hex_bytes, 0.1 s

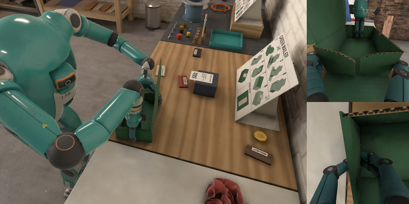R -67 720 533, -2 99 -14, 12 14 98, 3, tips 0 -10 144, 12 11 145, -12 11 145. L -42 705 741, -10 22 -97, -99 0 10, 126, tips 0 87 138, 12 -87 138, -12 -85 140. Base. Camera 742, 1 70 72, 100 -1 0

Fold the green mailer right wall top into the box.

7FE80080F81D8017FFFFF80080080080080080080080080080080080080080080000080080080080080D80C800800800800800800
